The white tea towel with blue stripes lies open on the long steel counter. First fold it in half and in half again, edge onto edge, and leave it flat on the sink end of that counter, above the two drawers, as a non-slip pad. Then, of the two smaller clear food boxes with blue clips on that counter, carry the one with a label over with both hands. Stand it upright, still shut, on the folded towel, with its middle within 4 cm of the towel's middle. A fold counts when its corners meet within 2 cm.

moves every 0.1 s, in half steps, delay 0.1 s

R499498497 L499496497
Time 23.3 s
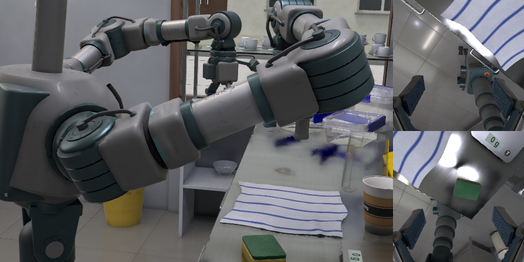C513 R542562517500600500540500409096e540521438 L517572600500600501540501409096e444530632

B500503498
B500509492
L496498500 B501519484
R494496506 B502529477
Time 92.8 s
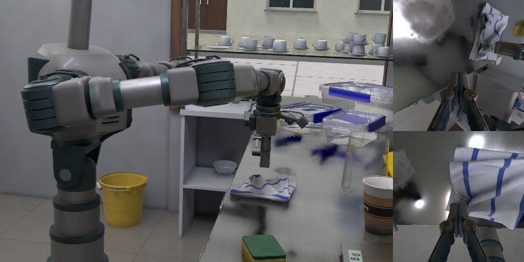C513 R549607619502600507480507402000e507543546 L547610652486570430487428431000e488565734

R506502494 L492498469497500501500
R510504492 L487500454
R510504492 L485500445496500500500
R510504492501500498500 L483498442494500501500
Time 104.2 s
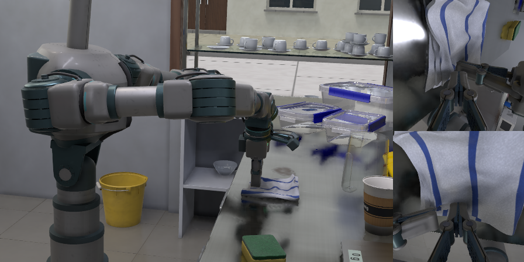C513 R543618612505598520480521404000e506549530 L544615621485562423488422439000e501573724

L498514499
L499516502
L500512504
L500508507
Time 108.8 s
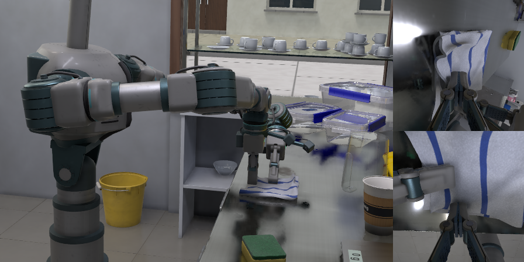C513 R541618617502600507480507402000e507547541 L555620618485561423488421440000e507577717

hold
hold
hold
R498488499
R499480497
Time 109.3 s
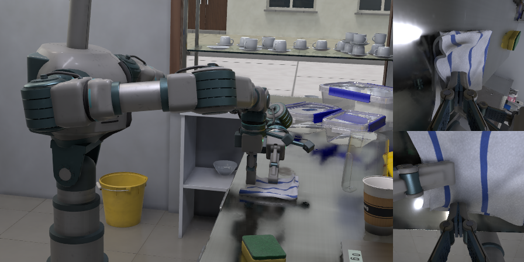C513 R540618617502600507480507402000e507546541 L555620618485561423488421440000e507577717

R500472493503500499500 L498498499
R502470485507500500500 L497494498
R504470474513500499500 L497486498
R507472467517500496500 L497480501
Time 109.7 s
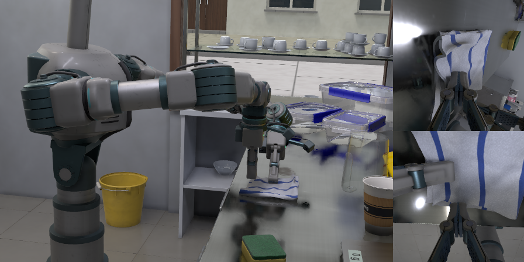C513 R541613615502599511480511403000e506544535 L555619618485562423488421439000e507576717

R508472465517500496500 L492474509503500499500
R510472466514500497500 L487470520506500499500
R509474470511500498500 L480468535506500499500e482476524
R507476474508500498500 L478468543507502500500e477472528
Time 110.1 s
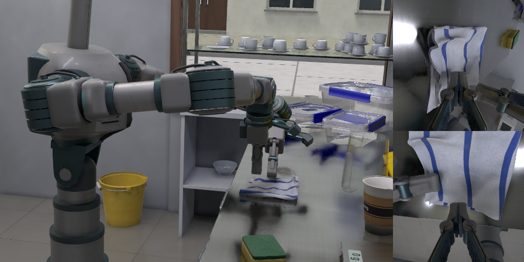C513 R543608609505598521481521404000e504544526 L554615620485563424488423438000e506574719

R507480478506500499500 L479470541508502498500
R506484483 L482476531
R502490489502500501500 L486486517503500499500
hold
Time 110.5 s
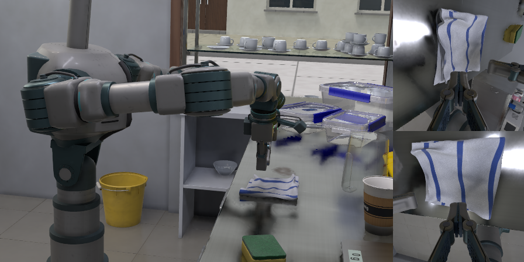C513 R545604604506597525481526405000e502544520 L549609629486567427487426434000e500568726

hold
hold
L488508490497500501500
L477520483494500501500
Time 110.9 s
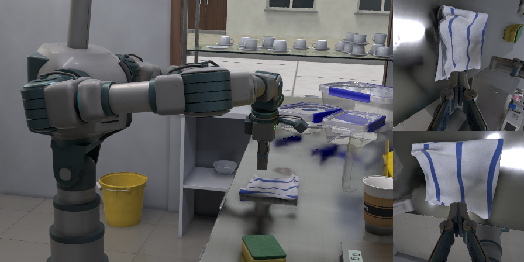C513 R545604604505597525481526405000e502544520 L549609629486567427487426434000e500568726

L472528480492500502500
L472530480490500501500
L481530488494500501500
L492524497
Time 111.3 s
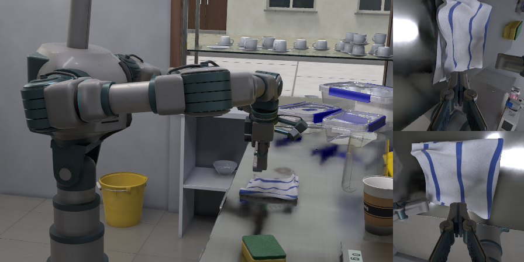C513 R545604604505597525481526405000e502544520 L544616625485562423488422439000e498572726

L499516502
L500512504
hold
L499502502
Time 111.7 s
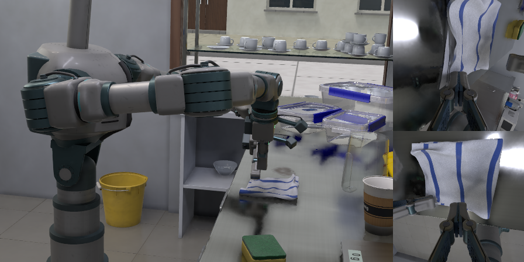C513 R545603604505597525481526405000e503544520 L544619626485562423488422439000e498573726

L499502502500500500500
hold
L499494502
L499484502
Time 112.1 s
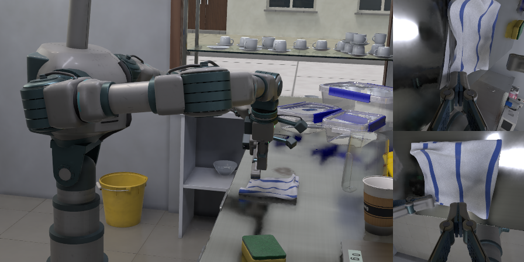C513 R545604604505597525481526405000e503544520 L544619626485562423488421440000e498573726

L507468504506500499500
L515456510508500498500
L521452511508500498500
L521458511508500498500
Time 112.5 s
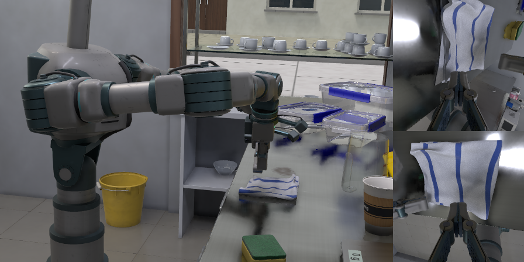C513 R545604604505597525481526405000e502544520 L547613628485565425488424436000e499570726

L513474506
L503490499503500499500
hold
hold
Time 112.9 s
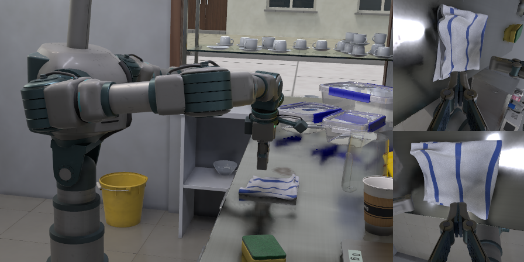C513 R545604604505597525481526405000e502544520 L549609629486567427487426434000e500569725

R499494494500506500510 L501494498503498499510
R498492492500512500509 L505492496504494500509
R499488487497522501500 L510486495509488501500
R501484484496528502505 L513482494512484503505
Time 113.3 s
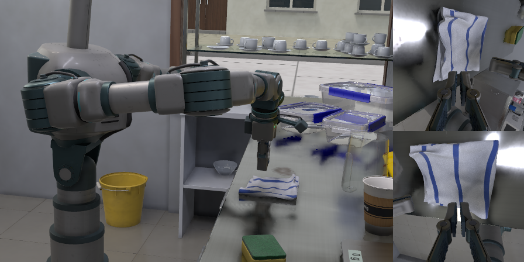C513 R545603603506597525475525407008e502542519 L550608629488569429490428432008e501568725

R502480482495534504500e497476505 L516480494517480504500e516480489
R500482481495536504509e494476506 L519480493517480504510e517480487
R500482481495536504500e497478505 L519478493515480502500e520482484
R501480479495536504506 L519478493517480504506
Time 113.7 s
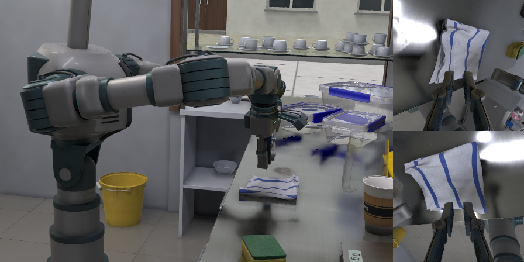C513 R546600600509598520454522414019e501538519 L554605628495576435500435424019e503565723

R501480479495538504500 L519478493518478502500
R498482480495538504506 L519478493518478502506
R498482480497536505500 L519478493517480504500
R500480481497536505506 L519478493515480502506
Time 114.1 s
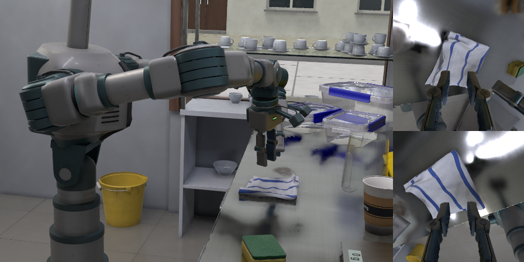C513 R546596595511599513429517432030e499533519 L559600627503584446516446417030e509560718

R501480479495536504500 L519478493515480502500
R500480481495536504506 L519478493517480504507
R500480481495536504500 L519480493517478504500
R500482481495536504506 L517478492518478502506
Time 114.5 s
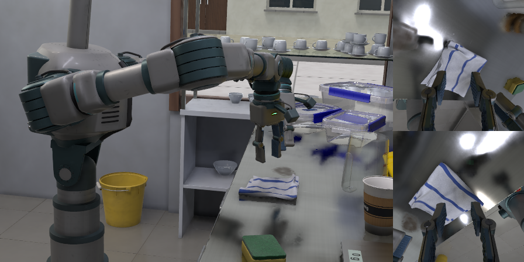C513 R547593592510599508414513450041e499530519 L564597626508589455528455415042e512557714

R500482481494536506500 L519478493518480502500
R500480481495536504507 L518478495517480504506
R500480481495536504500e497484512 L518478495517480504500
R498480480495536504506e496480514 L517478492516480501506
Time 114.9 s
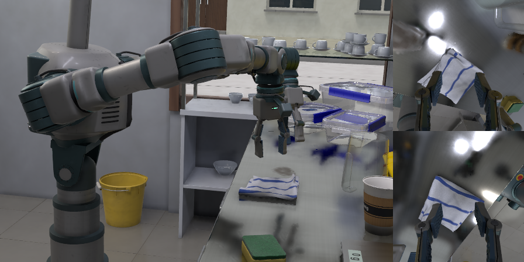C513 R548589588508600502403508475053e498526520 L568593625511594468542467416053e517553708

R498480480495538504500e499486513 L517478492516480501500
R500480481495538504506 L516476494517480504506
R500482481495536504500 L516478494517480504500
R500482481495536504506 L517478492517480504507
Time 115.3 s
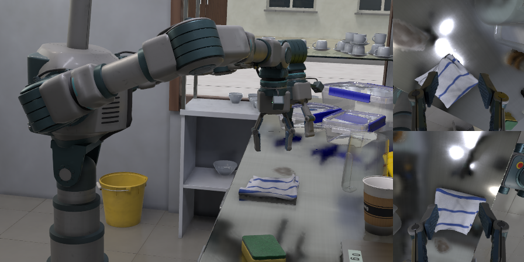C513 R548585583504600497400504506065e496522521 L573588624513598483557479421065e522547698

R499484483492536505500 L516476489518478502500
R499484483490536505507 L515474488521476501506
R498482485488536507500 L514474485521476501500
R499482487487536509505 L514474485521478501506
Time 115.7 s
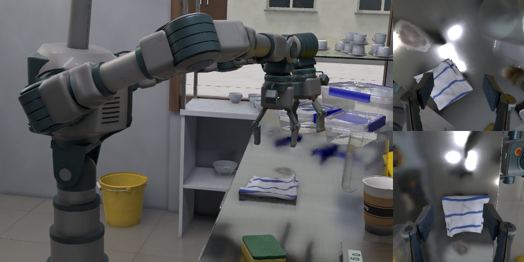C513 R549581579501600496406502533077e495520520 L578584623512599495569488428077e525543689

R499486487486534510500 L514476485522478502500
R500488488485532509503 L511478486521480501500
R498490492486524508500 L506480487517484499500
R498494496487514506500 L502484489514488500500
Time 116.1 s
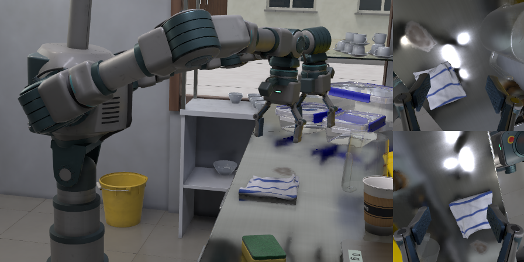C513 R549578576496600495416499554084e494519521 L582581622509599506577497437082e527540681

R496498500 L496490491511494498500
hold
hold
hold
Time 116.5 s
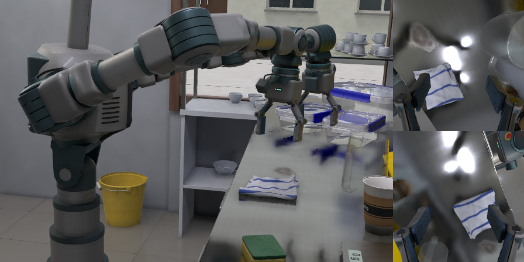C513 R549578575495600494420499560084e494518521 L582580622508599510580500441082e528538678

hold
B500504499
B499510499
B498516498
B498521497
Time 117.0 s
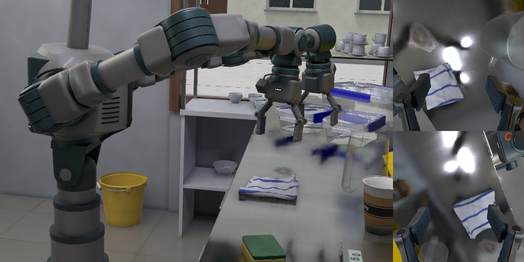C513 R549578576495600495421499561084e494518525 L583580623508599511580500440082e528538681

L496496502 B498527497
B497531496
B496536495
R496500510490496505500 B496540495
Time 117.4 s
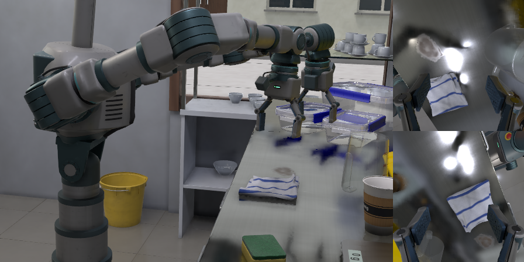C513 R550578585495600494421499561084e495518534 L584580632508599510580500440082e530538690

B496544495
B496549494
B495553493
B495557493
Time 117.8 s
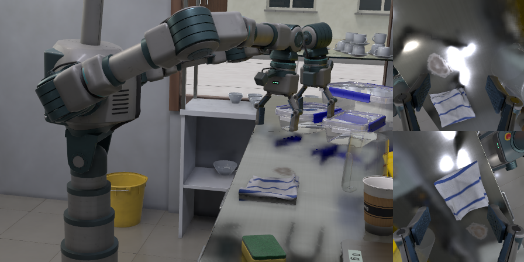C513 R552578605494600494422499563084e496518557 L587580651508599510579500438082e535538712

B495560493
B494564492
B494566491
B494568491
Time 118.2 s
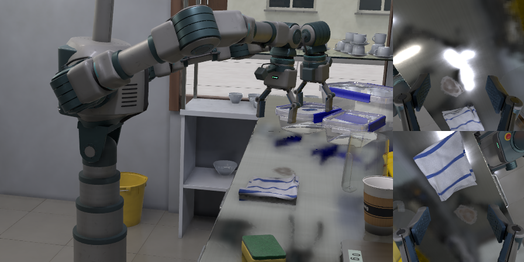C513 R555578625494600495424499565084e498518576 L591580671509599510577500437082e539538730

B494571491
B493572491
B493573491
B493574491
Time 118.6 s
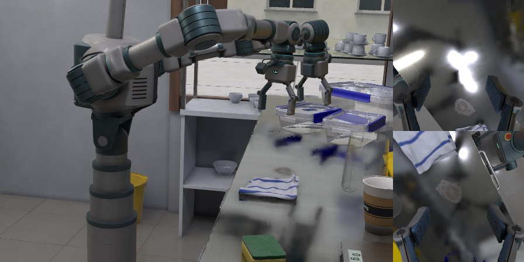C513 R560578655494600495426499567084e502518611 L597580700509599510575500434082e548538764

B494575491
B494575491
B493575491
B493574491
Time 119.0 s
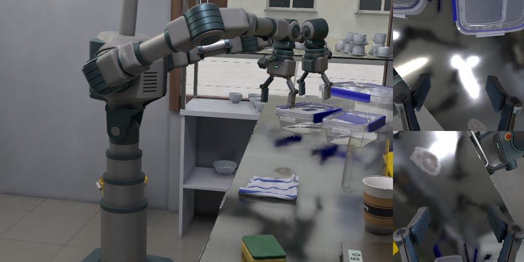C513 R566578684494600495428499569084e506518641 L604580727509599510574500432082e557538793

B494573491
B494571491
B494569491
B494568491
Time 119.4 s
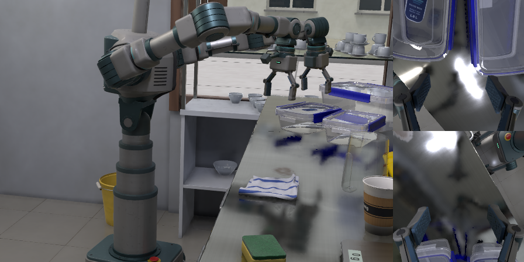C513 R572577712494600495429499571084e511518670 L612580754509599509572500430082e566538820

B494566492
B494562492
B495558493
B495555493
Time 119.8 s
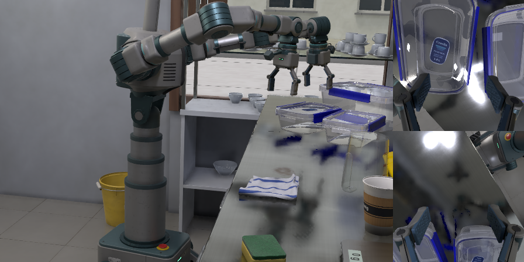C513 R578577733494600495431499572084e515518689 L618580775509599509570500429082e573538838

B495551494
B496548494
B496544494
B496539495
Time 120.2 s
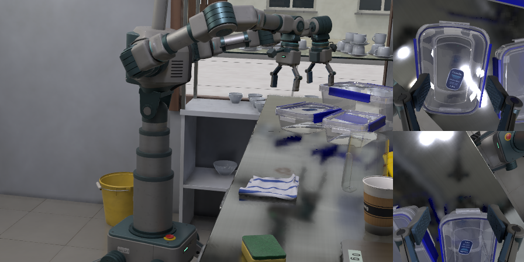C513 R583577755494600495433499574084e520518714 L625580795510599509569500427082e582538861

B497533496
B498529497
B498524497
B498519497
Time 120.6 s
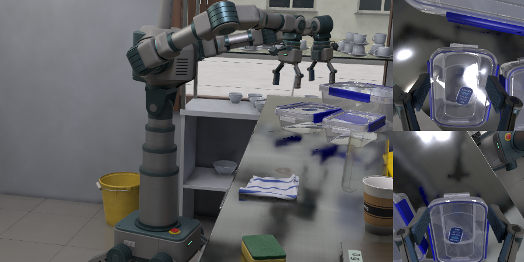C513 R587577767493600495433499575084e523518725 L629580807510599508568500426082e586538872

B498513498
B499508499
hold
hold
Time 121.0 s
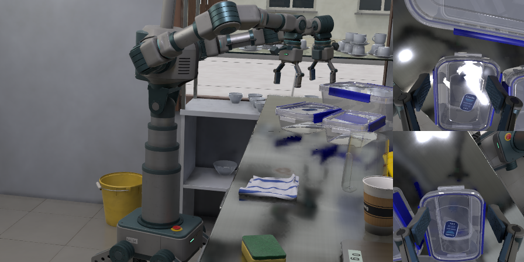C513 R588577771493600495434500575084e524518729 L630580811510599508567500426082e587538876

hold
hold
hold
hold
